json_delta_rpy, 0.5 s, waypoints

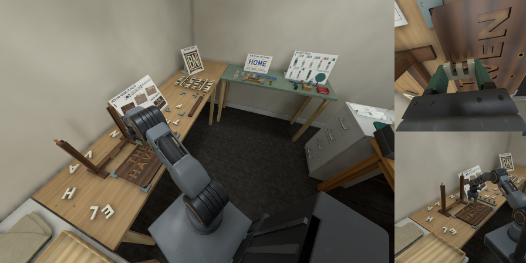R 633 -22 837, 4 0 -100, -93 -37 -4, 55. Base. Head -46 48. Camera -5 109 1513, 46 -49 -74, -72 -69 0

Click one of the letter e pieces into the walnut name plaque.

{"arm": {"position": {"x": -1.5, "y": 4.7, "z": -32.5}, "rotation": {"roll": 0.3, "pitch": 2.5, "yaw": 0.0}, "grip": 0.48}, "base": {"forward": -0.1, "left": 0.0, "turn_left": 0.0}}
